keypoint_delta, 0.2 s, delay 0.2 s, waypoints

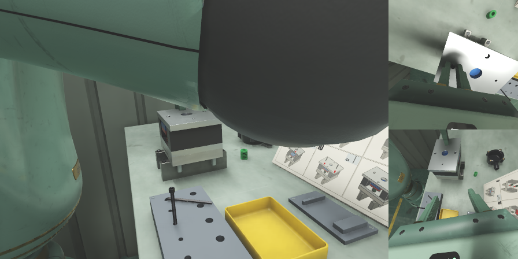R 128 39 419, -41 70 58, 81 0 58, 70. L -49 117 673, 0 100 0, 44 0 -90, 15. Base. Camera 287, -2 27 96, 100 7 0

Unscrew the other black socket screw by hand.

R500501499 L500500500471500499529500500 B500500500
